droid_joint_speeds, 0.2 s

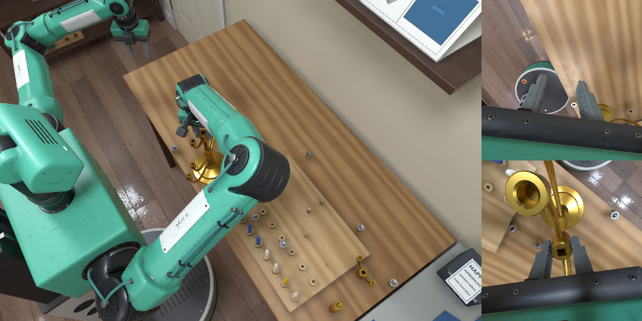R joints 127 4 -114 104 -56 65 42, 455 77 230, 0 0 -100, -66 75 0, 27. L joints 91 80 -68 116 101 -111 90, 445 451 284, 0 0 -100, 80 -60 0, 44. Torso joints 629. Base. Camera 226 -487 1146, 26 40 -88, 81 -58 -3

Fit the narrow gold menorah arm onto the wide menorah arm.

[0.00, 0.00, 0.00, 0.01, 0.00, 0.00, 0.01, 0.83, 0.00, 0.00, 0.00, 0.00, 0.00, 0.00, 0.00, 0.60, 0.000, 0.000, 0.000, 0.00]
